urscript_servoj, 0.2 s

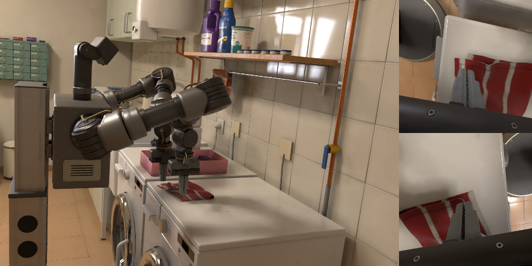R joints 115 12 -113 124 -63 9 109, 419 -95 888, 4 0 -100, -100 -1 -4, 2. L joints 115 7 -109 127 -63 9 119, 384 69 888, 4 0 -100, 100 1 4, 1. Torso joints 635. Base. Camera -46 -1429 1375, 35 92 -18, 94 -34 8
servoj([2.0145, 0.2108, -1.9698, 2.1576, -1.0970, 0.1632, 1.8971]) # right
rq_move(251) # right
servoj([2.0105, 0.1255, -1.9101, 2.2252, -1.1072, 0.1523, 2.0718]) # left
rq_move(253) # left
set_torso([0.635])
set_base([0.000, 0.000, 0.0000])

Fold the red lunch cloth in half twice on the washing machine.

rq_move(255) # right
servoj([2.0083, 0.1254, -1.9103, 2.2318, -1.1071, 0.1475, 2.0778]) # left
rq_move(183) # left
set_base([0.000, 0.000, -0.0004])
